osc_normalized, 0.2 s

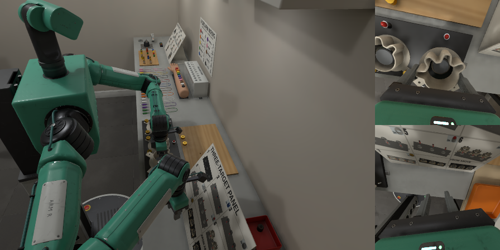R 339 -424 198, 0 0 -100, 15 -99 0, 36. L 390 -55 72, 0 0 -100, -16 -99 0, 96. Base. Camera 215 -825 900, 29 73 -62, 94 -34 3

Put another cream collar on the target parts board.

[0.000, 0.000, 0.000, 0.000, 0.000, 0.000, 0.34, 0.120, 0.049, 0.164, 0.000, 0.000, 0.000, -0.57, 0.000, 0.000, 0.000]
